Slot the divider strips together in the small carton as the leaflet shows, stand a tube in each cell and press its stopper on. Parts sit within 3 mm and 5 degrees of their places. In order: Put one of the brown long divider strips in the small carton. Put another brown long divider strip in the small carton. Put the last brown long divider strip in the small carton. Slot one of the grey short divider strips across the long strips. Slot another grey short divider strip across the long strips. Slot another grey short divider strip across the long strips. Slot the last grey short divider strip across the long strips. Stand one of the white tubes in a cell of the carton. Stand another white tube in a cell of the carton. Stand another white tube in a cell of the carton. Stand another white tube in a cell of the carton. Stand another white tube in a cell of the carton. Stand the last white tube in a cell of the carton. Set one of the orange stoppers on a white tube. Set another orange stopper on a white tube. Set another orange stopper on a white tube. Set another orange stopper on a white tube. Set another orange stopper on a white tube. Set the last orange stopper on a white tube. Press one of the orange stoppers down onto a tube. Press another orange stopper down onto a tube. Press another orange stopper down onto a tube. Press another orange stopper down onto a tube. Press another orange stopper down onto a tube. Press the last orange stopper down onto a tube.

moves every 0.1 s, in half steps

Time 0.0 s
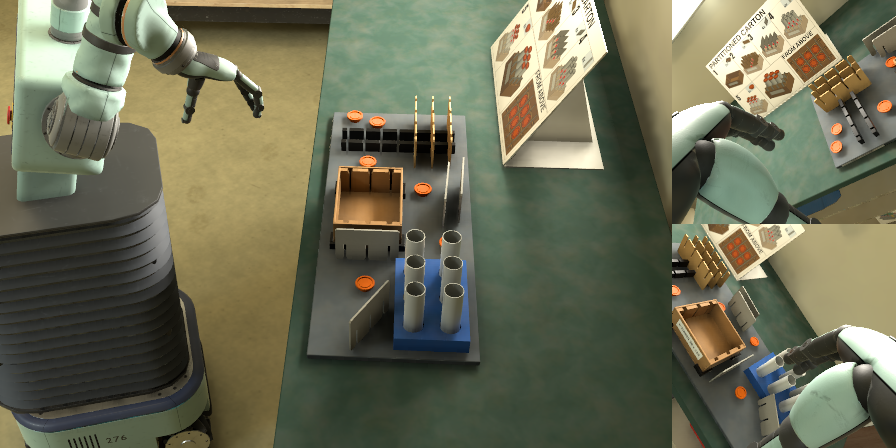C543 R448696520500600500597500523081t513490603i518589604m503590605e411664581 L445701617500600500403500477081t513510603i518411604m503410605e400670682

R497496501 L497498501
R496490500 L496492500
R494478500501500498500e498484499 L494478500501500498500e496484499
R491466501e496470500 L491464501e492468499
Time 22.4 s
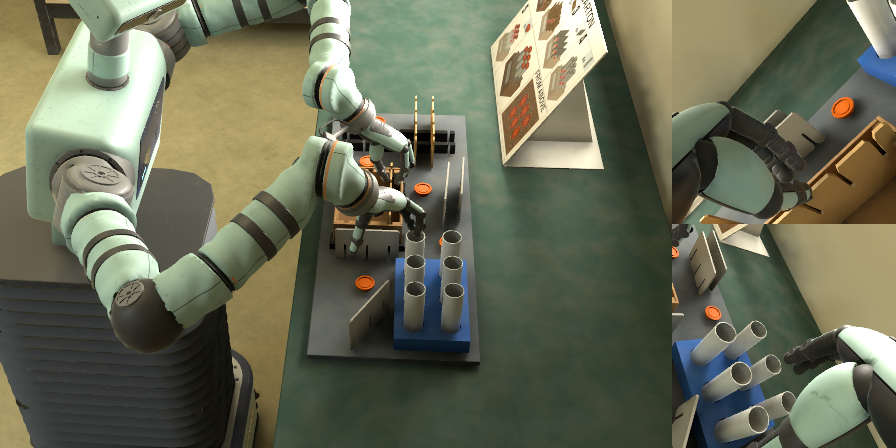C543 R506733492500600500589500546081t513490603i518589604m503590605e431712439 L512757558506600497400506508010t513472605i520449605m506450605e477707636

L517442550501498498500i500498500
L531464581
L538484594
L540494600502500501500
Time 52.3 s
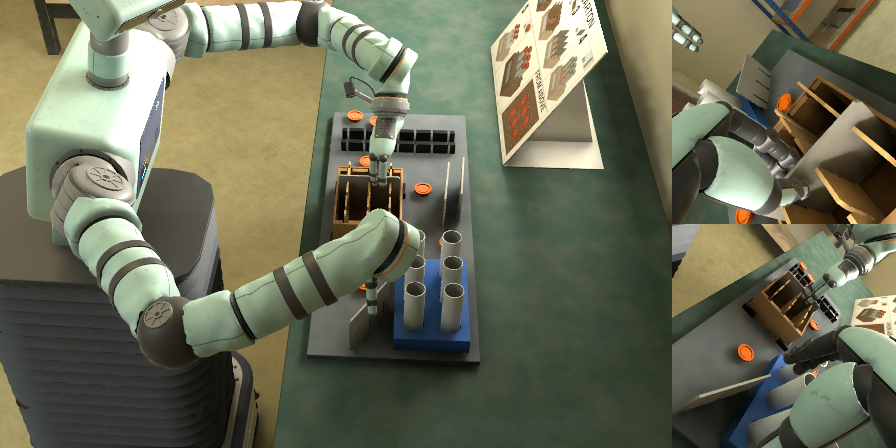C543 R502743479500600500506500600081t513490603i518589604m503590605e436722440 L507765562501600493512507599000t513468605i520456605m505457605e475736649

L499512504
L497500501t500491497m500505498
hold
hold
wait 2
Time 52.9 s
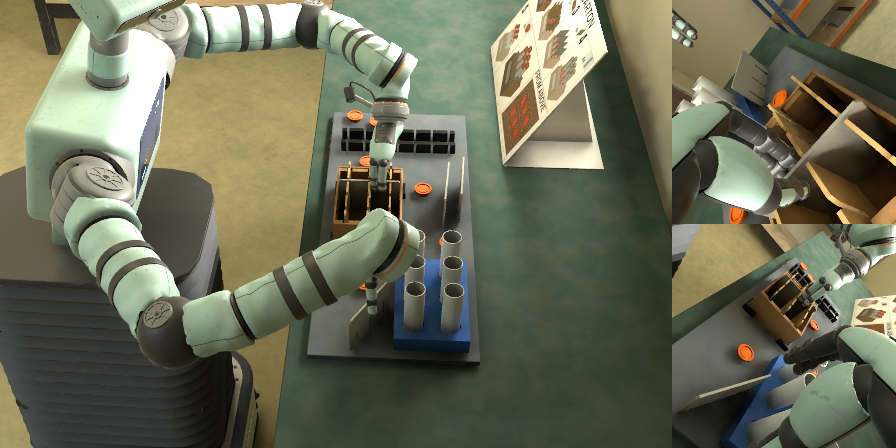C543 R502743479500600500506500600081t513490603i518589604m504590605e437722440 L507766562501600493512507599000t513468605i520456605m506457606e475737649

Ri501500500m501500500
Ri502500500
Rm502500500
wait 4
R497500503501512498500t500502501i500495501m500497500 Lt500493498i499504499m499504498
R495502507501524498500t500508501i500489501m500492500 L497496501t500498499i500501499m500501499
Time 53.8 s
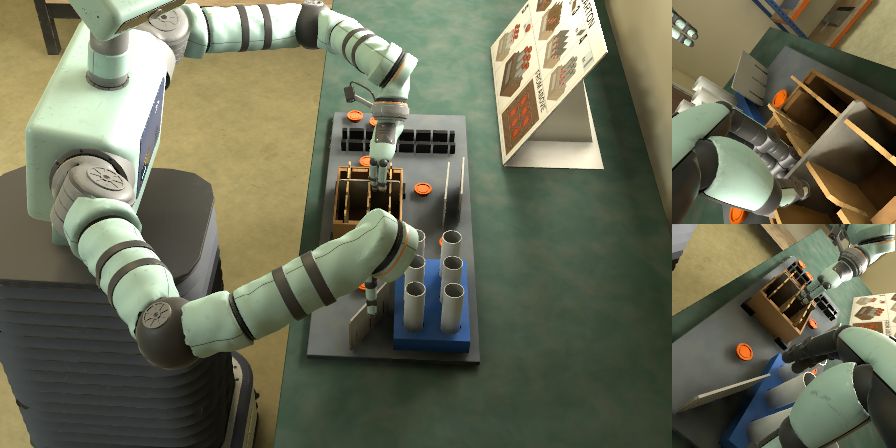C543 R502743479500600501510499600081t513490603i520588605m506589605e435723440 L507766562501600493512507599000t513468605i520456605m506457606e475737649

R493504506500532500500t500512501i500486501m500488500 Lt500501500i500499500m500499500
R495504507500534500500t500511501i500488500m500488500 L497494501t500501500i500498500
R495504507501536498500t500509500i500489500m500488500 L499480504t500501500i500498500m500498500
R494504509501536498500t500505499i500489500m500488500 L500464504500498500500t500502500i500497500m500497500
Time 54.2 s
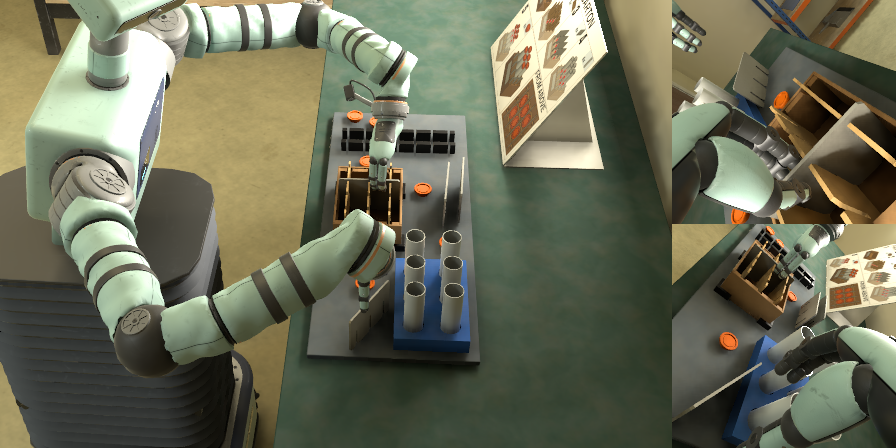C543 R501745480500600500531499595060t513502606i520573606m506576605e429722436 L507766562501600493512507599002t512470605i520455605m506456606e475736649

R494504509503536499500t500503498i500489500m500488500 L504452512500494500500t500505500i500494500m500493500
R495504507503536499500t500508499i500488500m500488500 L508446524500488500500t500504500m500493500
R495504507501536498500t500511500i500489500m500488500 L511454532502480501500t500502500
R494506509501536498500t500512500i500494500m500495500 L514468536502474501500
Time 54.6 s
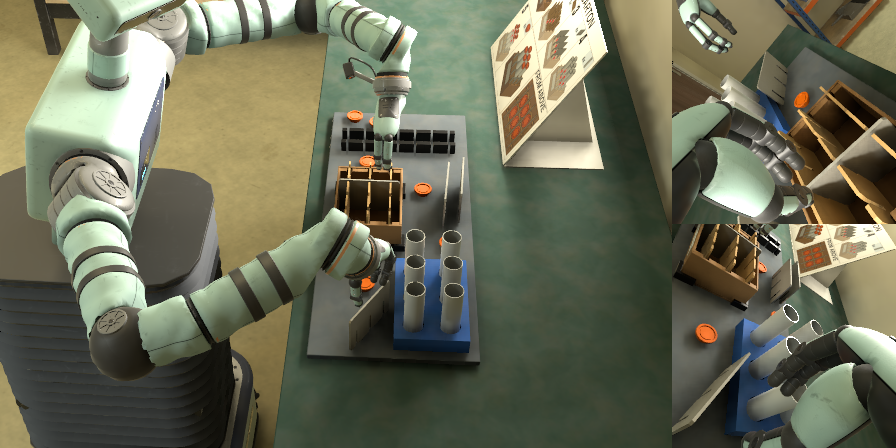C543 R501747481502600501560498580035t513511604i520557606m506560605e422720434 L509755566501600494502506600013t512474605i520449605m506448606e474729652

R494506509501534498500t500511500i500496500m500495500 L516474541502468501500
R495504507501534498500t500510500m500496500 L519476546502466501500
R495504507503536499500t500502499i500497499m500496499 L521478551502466501500
R494504509503536499500t500501500i500500499m500498500 L523478556502466501500e481472533
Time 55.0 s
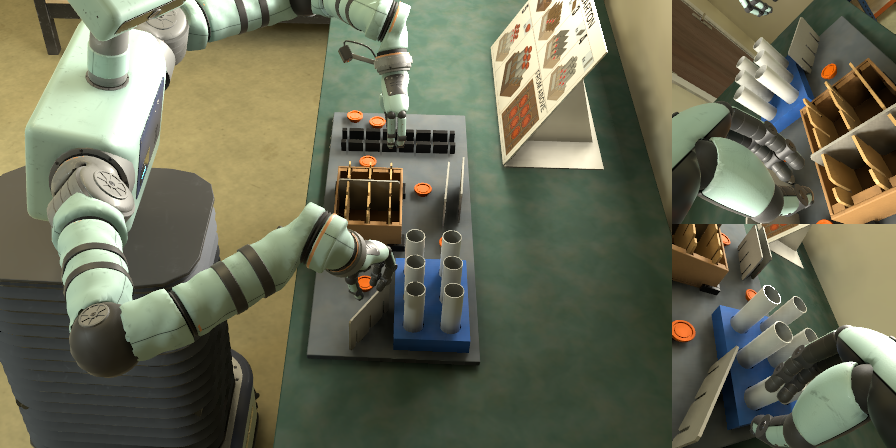C543 R500749483503600502579497561019t513522604i520553605m506554605e418717433 L514750576502600496477505597013t512474605i520449605m506448606e471724660

R494504509500536500500 L525476557502464501500
R494504509500536500500t500506499i500498499m500498499 L526476560502464501500
R497504507501536498500t500502500i500501501m499500500 L526476560502466501500
R495506507499536497500t500502500i500501501m500499500 L524476559502466501500
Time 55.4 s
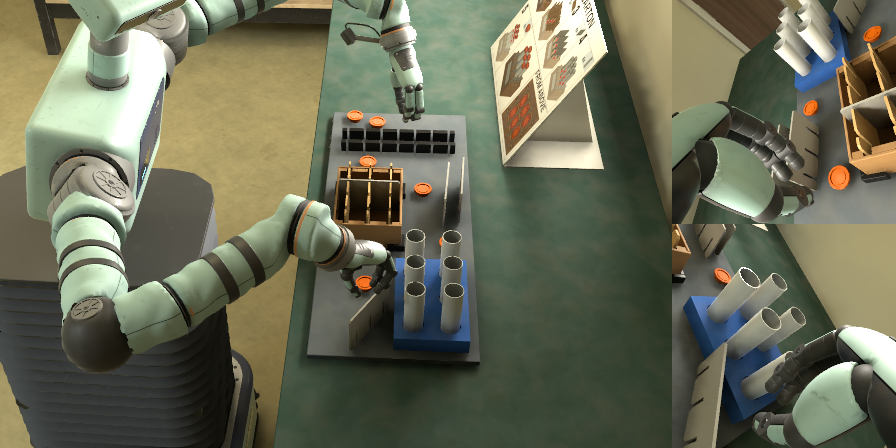C543 R500750484504600501593496536015t513524604i520552605m505553605e416715433 L520745589502600497452503588013t512474605i520449605m506448606e465718667

R495504507499536497500t500506499i500499500m500497499 L525476557502464501500
R495504507501536498500t500501500i500499500m501500500 L524478554501464503500
R495504507501536498500i500501500m500502500 L521482551501466503500
R496504505501536498500i500501500 L519486546502466501500
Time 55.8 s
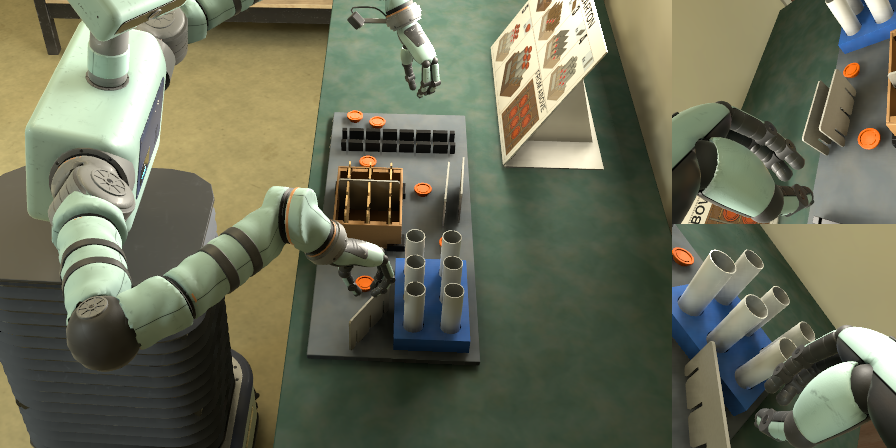C543 R499752485505600500599495509014t513526604i520553605m506552605e418715433 L525741601501600498430502571013t512474605i520449605m506448606e461714672

R496504505501536498500 L518490541502468501500
R496504505500536500500 L516496536502472501500
R496504505500536500500 L511508528502480501500
R498504506499536497500 L506516522502488501500
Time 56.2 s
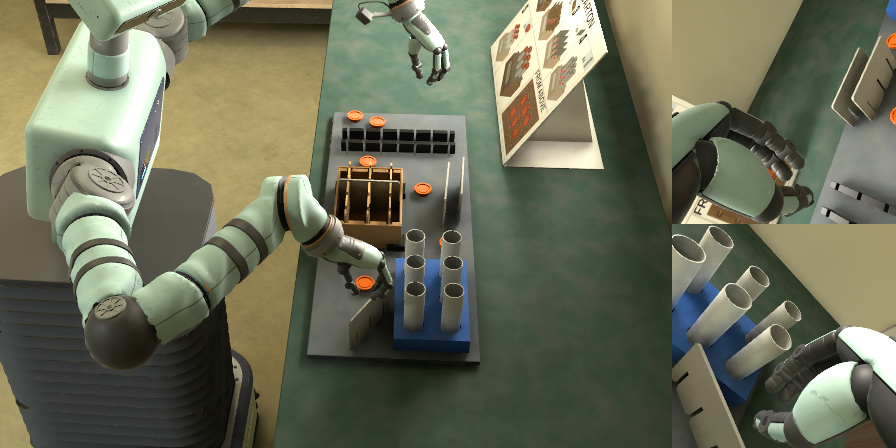C543 R499754486506600499598494481016t513525604i520553605m505554605e423716435 L529741609500600500417500555013t512474605i520449605m506448606e459712673

R498502506499536497500 L504510512500494500500
R496502505500536500500
R495510507500536500500
R494518509499534497500
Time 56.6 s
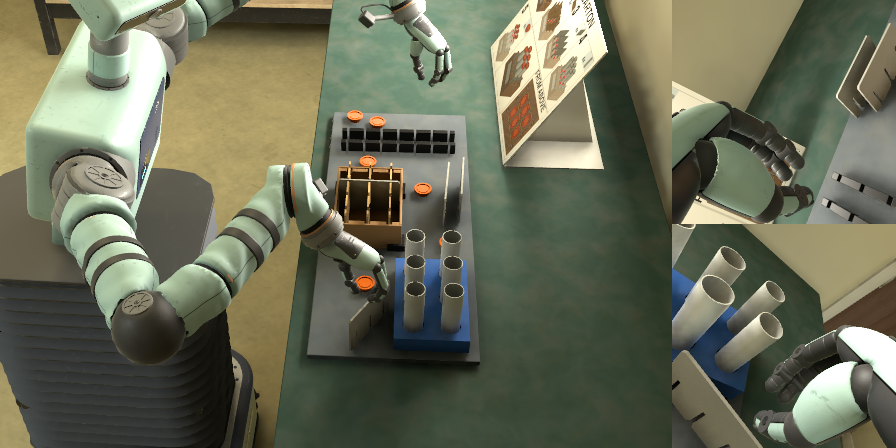C543 R499756487506600497589493455016t513525604i520553605m505554605e431717438 L530743610500600500415500553013t512474605i520449605m506448606e459713674

R495520507499526497500
R496516505500518500500
R497508501
R498500499500502500500
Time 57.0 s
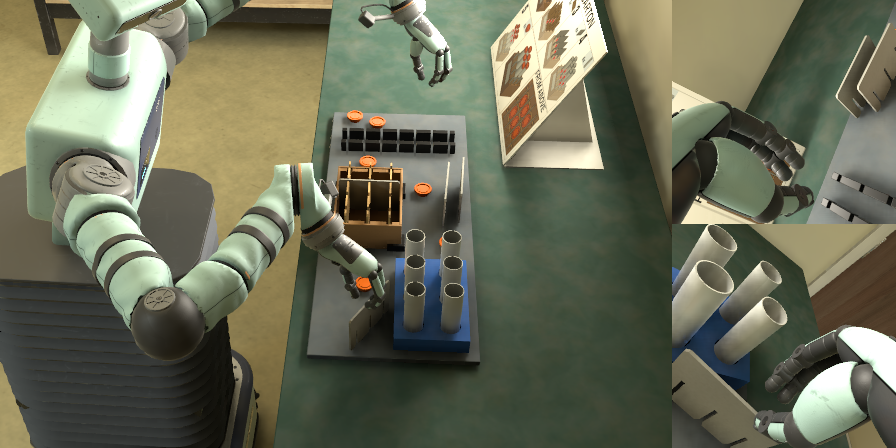C543 R498759488506600496582492443016t513525604i520553605m505554605e435718440 L530743610500600500415500553013t512474605i520449605m506448606e459713674

hold
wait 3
R498498499 L496498499
hold
R498498499
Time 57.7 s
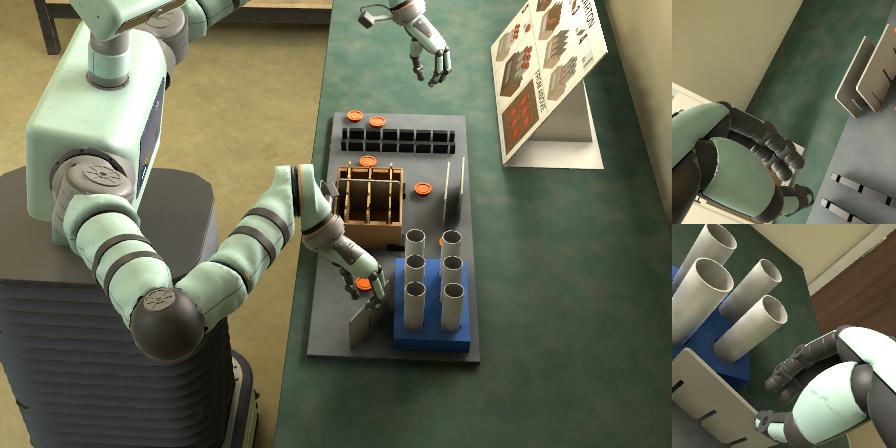C543 R498760488506600496582493443016t513525604i520553605m505554605e435718440 L530743610500600500415500553013t512474605i520449605m506448606e459713674

L498496499
hold
hold
R497512501500502500500
R497526501
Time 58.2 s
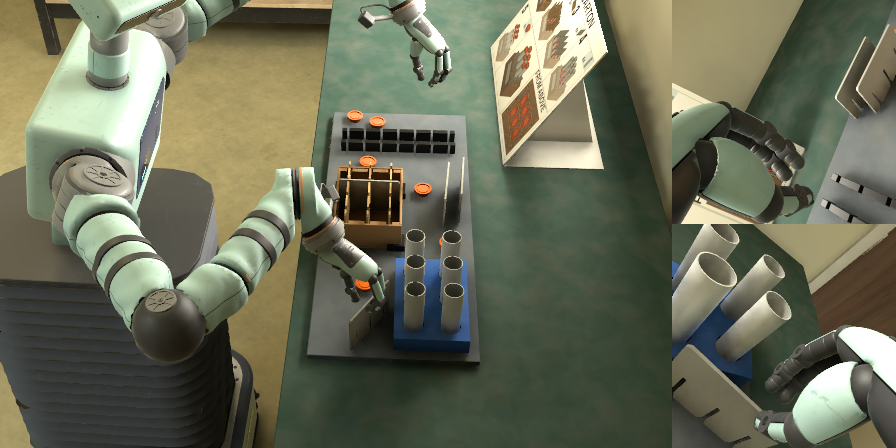C543 R498762488506600496581493442016t513525604i520553605m505554605e436719440 L530743610500600500415500553013t512474605i520449605m506448606e459713674

R496530500
R496528500
R497514501
R497502501
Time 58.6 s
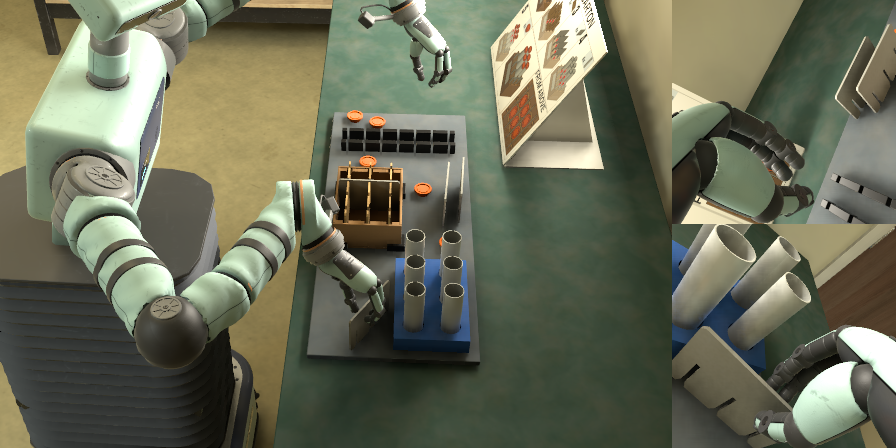C543 R498767488506600496581493442016t513525604i520553605m505554605e436722440 L530743610500600500415500553013t512474605i520449605m506448606e459713674

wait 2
Rt500504500i500496500m500496500
hold
Rt500504500i500496500m500496500
Rt500504500i500495500m500496500
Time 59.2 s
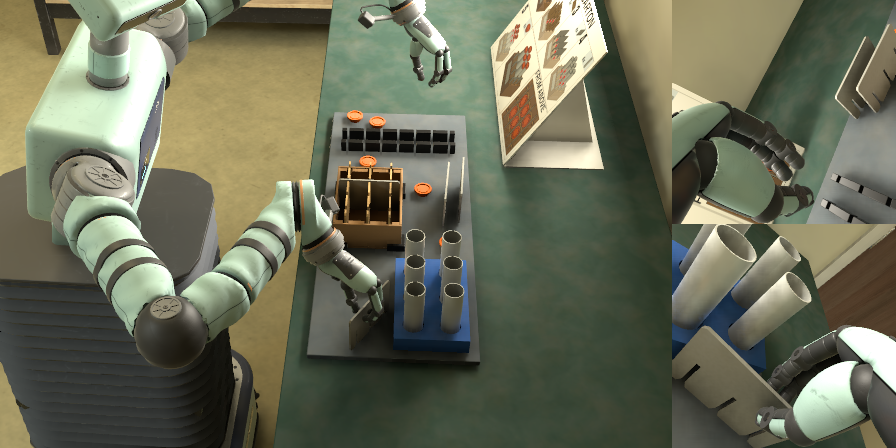C543 R498767488506600496581493442009t513529604i520550605m505550605e436722440 L530743610500600500415500553013t512474605i520449605m506448606e459713674

Rm500496500
Rt500503500i500495500m500496500
Rt500504500i500495500m500495500
Rm500495500
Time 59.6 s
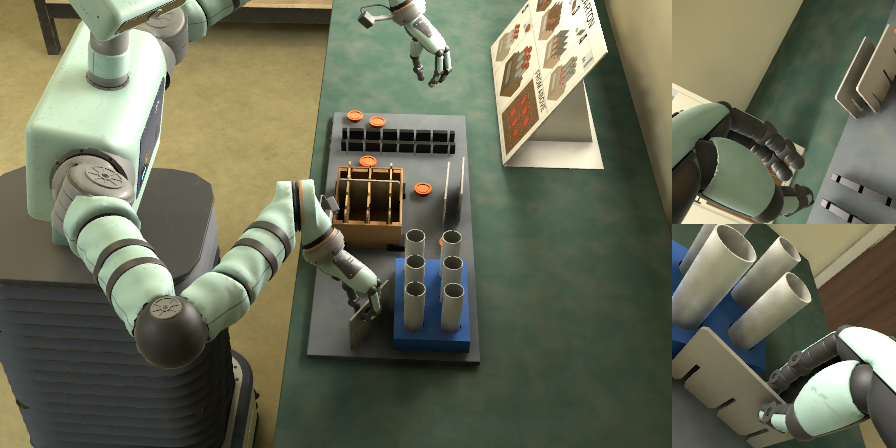C543 R498767488506600496581493442001t513532604i520545606m505546605e436722440 L530743610500600500415500553013t512474605i520449605m506448606e459713674

Rt500502499i500499499m500500499
Rt500506497i499497498m500499498
Rt501508497
Rm500497499
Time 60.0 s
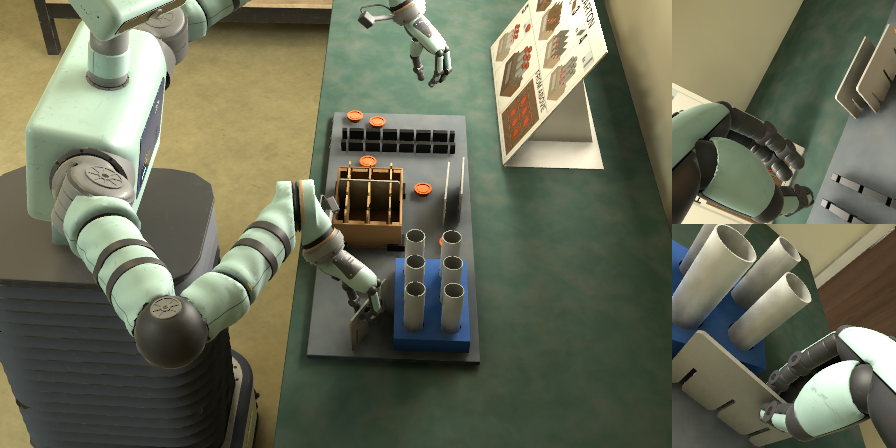C543 R498767488506600496581493442000t513533604i520544605m506545605e436722440 L530743610500600500415500553013t512474605i520449605m506448606e459713674

R497488501i499496499
R499474504500496500500
R500464517500490500500
R502458537500484500500
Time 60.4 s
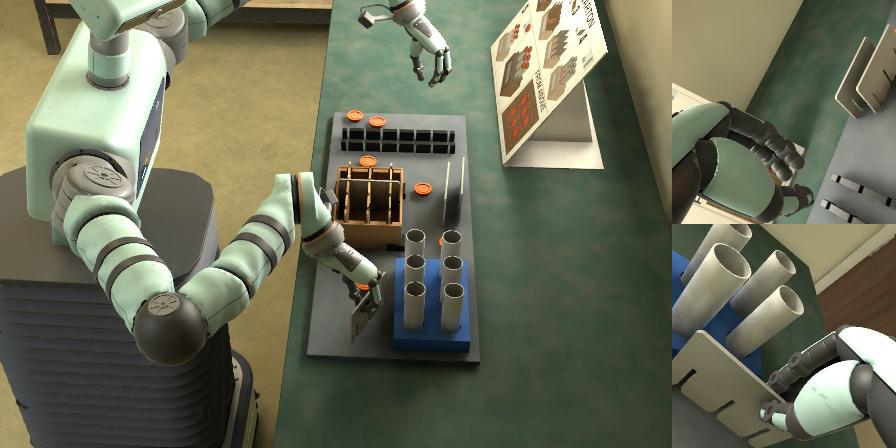C543 R498763490506600496583493445000t513533604i520544605m506545605e436720440 L530743610500600500415500553013t512474605i520449605m506448606e459713674

R505462543500478500500
R503474531500472500500
R500484522500466500500
R499488519500464500500
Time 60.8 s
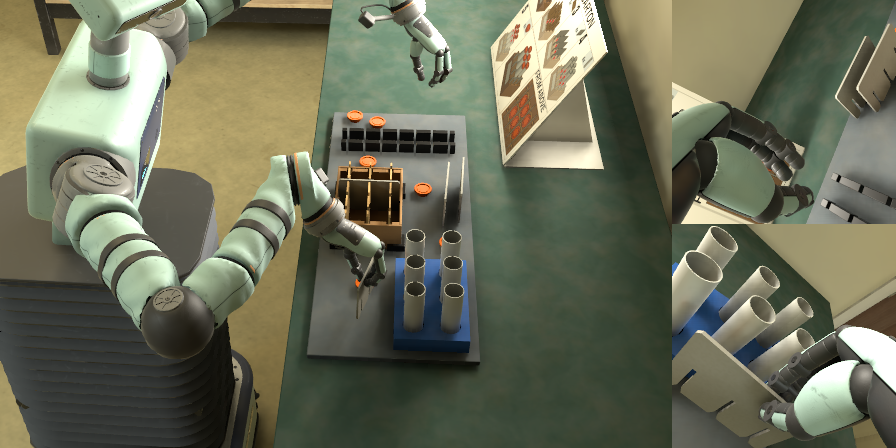C543 R500757497507600497593493464000t513533604i520544605m506545605e438720441 L530743610500600500415500553013t512474605i520449605m506448606e459713674

R501486520500466500500
R502486522502466501500
R501486526502464501500
R501486526500464500500
